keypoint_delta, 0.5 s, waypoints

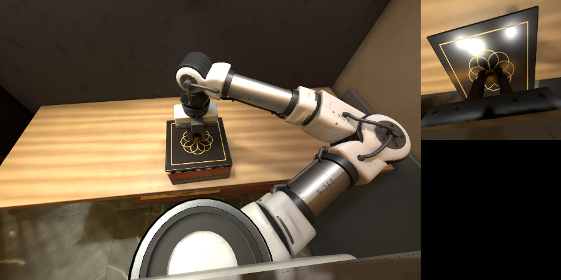R -42 433 325, -4 100 0, 99 4 13, 27. Base. Head -6 54. Camera 548, 0 81 59, 100 0 0

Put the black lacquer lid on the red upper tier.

R493505499539503504485498496 B500500500
